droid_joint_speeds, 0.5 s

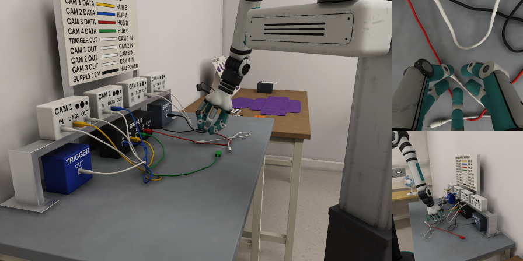R joints 6 66 96 68 27 41, 600 54 54, 16 41 -90, -32 -84 -44, 29, tips 0 -23 147, 21 -7 147, 13 18 147, -13 18 147, -21 -7 147. Torso joints 930. Base. Camera -434 651 401, 84 -45 -29, -47 -88 0

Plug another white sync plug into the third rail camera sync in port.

[-0.16, -0.03, -0.02, -0.51, -0.17, 0.57, 0.77, 0.000, -0.006, 0.000, 0.008, -0.002, 0.000, 0.004, 0.006, 0.000, -0.004, 0.005, 0.000, -0.006, -0.002, 0.000, 0.000, 0.000, 0.000, 0.000]
